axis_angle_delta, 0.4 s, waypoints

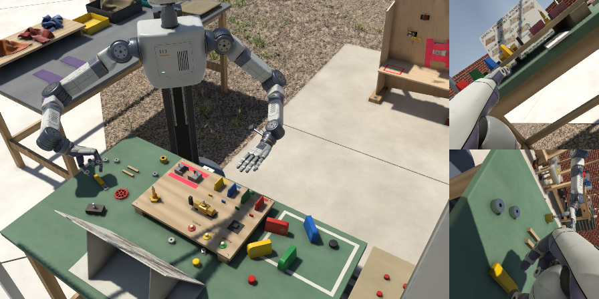R 500 -384 884, 43 25 -87, -50 87 0, 16, tips 15 24 124, 15 68 125, 6 43 74, -10 40 66, -21 39 60. L 534 247 791, 39 -39 -83, -59 59 -55, 96, tips 17 31 114, 27 -143 97, 4 -154 102, -17 -145 97, -38 -123 85. Base. Camera 1772 -57 2013, -75 12 -65, 18 98 -3

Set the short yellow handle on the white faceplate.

right position: 0.3 0.3 -3.0; rotation: 0.43 0.39 -0.81 0.8; gripper: 1.9; thumb: 0.0 -0.1 0.0; index: 0.0 0.3 0.0; middle: 0.0 0.0 0.0; ring: 0.0 0.0 0.0; little: 0.1 -0.1 0.0
left position: 0.0 0.0 0.0; thumb: 0.0 0.0 0.0; index: 0.0 0.0 0.0; middle: 0.0 0.0 0.0; ring: 0.0 0.0 0.0; little: 0.0 -0.1 0.0
base: 0.0 0.0 0.0
